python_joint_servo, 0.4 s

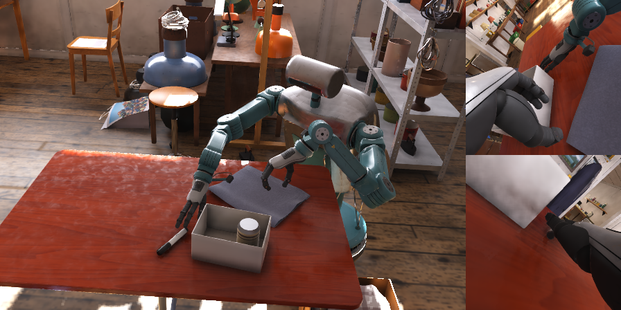R joints 109 0 -73 40 56 -41 20, 857 24 723, 28 14 -95, 86 41 31, 30, tips 55 104 74, 26 143 97, 4 154 101. L joints 108 41 -42 104 69 -96 25, 655 197 883, 8 -3 -100, -90 42 -9, 45, tips 15 -17 124, 21 -77 125, 4 -77 125. Torso joints 10. Camera 1559 921 1684, -59 -61 -52, -74 67 5
right.servo_j([1.909, -0.008, -1.282, 0.696, 0.976, -0.712, 0.344])
right.gripper.move(0.030)
right.move_thumb(0.055, 0.104, 0.074)
right.move_index(0.026, 0.143, 0.097)
right.move_middle(0.004, 0.154, 0.101)
left.servo_j([1.879, 0.720, -0.727, 1.816, 1.210, -1.668, 0.441])
left.gripper.move(0.045)
left.move_thumb(0.015, -0.017, 0.124)
left.move_index(0.021, -0.077, 0.125)
left.move_middle(0.004, -0.077, 0.125)
torso.move(0.010)

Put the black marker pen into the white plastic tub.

right.servo_j([1.910, -0.077, -1.380, 0.556, 1.030, -0.586, 0.355])
right.gripper.move(0.029)
right.move_thumb(0.056, 0.103, 0.074)
right.move_middle(0.004, 0.153, 0.102)
left.servo_j([1.877, 0.721, -0.727, 1.815, 1.210, -1.666, 0.439])
left.move_thumb(0.015, -0.017, 0.125)
left.move_index(0.021, -0.076, 0.125)
left.move_middle(0.004, -0.076, 0.125)
